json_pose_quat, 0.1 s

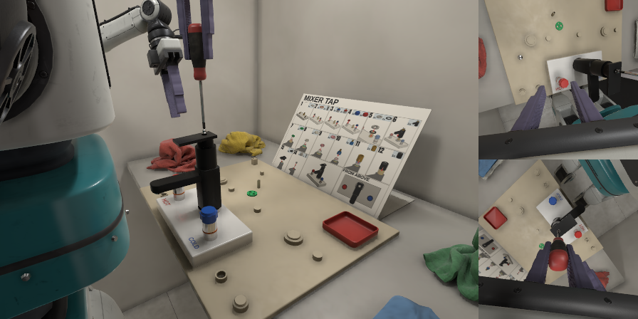R 332 99 399, 1 1 -100, -69 73 0, 29. L 332 267 261, 0 -34 -94, 0 -94 34, 50. Base. Camera 117 -397 382, 49 79 -36, 85 -53 -2
{"right": {"position": [0.332, 0.099, 0.399], "rotation": [0.005, -0.370, 0.929, 0.002], "gripper": 0.029}, "left": {"position": [0.332, 0.267, 0.261], "rotation": [0.173, 0.985, -0.001, 0.002], "gripper": 0.050}, "base": [0.000, 0.000, 0.000]}

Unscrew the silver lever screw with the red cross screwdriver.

{"right": {"position": [0.332, 0.099, 0.396], "gripper": 0.000}}
